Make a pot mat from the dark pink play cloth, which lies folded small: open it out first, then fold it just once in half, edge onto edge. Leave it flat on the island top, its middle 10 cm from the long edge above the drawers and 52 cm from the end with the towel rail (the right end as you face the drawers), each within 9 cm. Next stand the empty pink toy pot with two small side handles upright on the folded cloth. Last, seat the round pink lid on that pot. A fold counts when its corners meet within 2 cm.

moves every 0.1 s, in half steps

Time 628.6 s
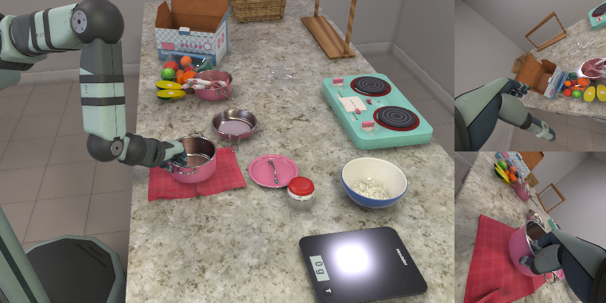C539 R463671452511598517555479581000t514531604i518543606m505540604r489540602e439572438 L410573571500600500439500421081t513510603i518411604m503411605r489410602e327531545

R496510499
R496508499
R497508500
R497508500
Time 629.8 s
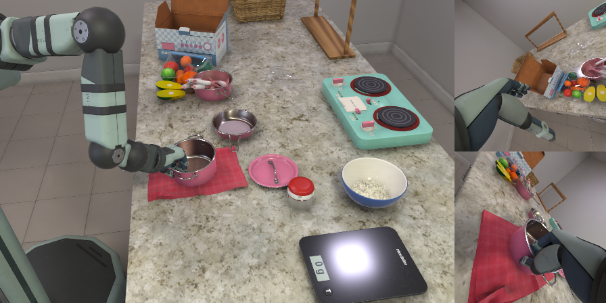C539 R463674452512598518555479581000t513531604i518542606m503540603r490540602e439575436 L410573571500600500439500421081t513510603i518411604m503411605r489410602e327531545

hold
Rt498521491i498484493m500497499r500497498
Rt500504499i500497499m500499500r500499500
Rt500499500i500501500m500501500r500501500
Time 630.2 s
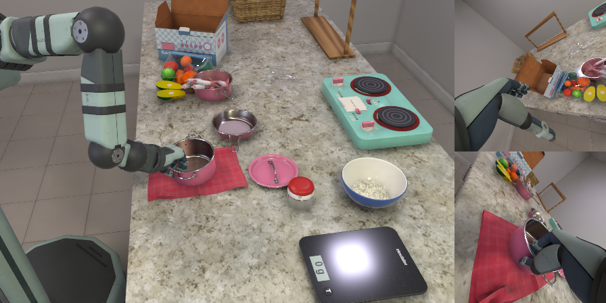C539 R463674452512598518555479581000t513530604i518542605m503540604r490541602e439575436 L410573571500600500439500421081t513510603i518411604m503411605r489410602e327531545

hold
Rt500501499i500502500m500501499r500501499
Rt500501499i500502500m500502500r500501500
Rt500498499i500507500m500504500r500504500
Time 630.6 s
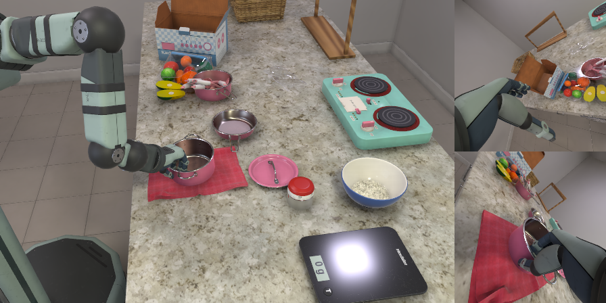C539 R463674452512598518555479581002t513528604i518542605m503541603r490542602e439575436 L410573571500600500439500421081t513510603i518411604m503411605r489410602e327531545

Rt499494500i500510499m500511501r500507500
Rt499489500i500519497m500513501r500511500
Rt499489500i500516499m500514501r500512500
Rt500489501i500513501m500513501r500514500
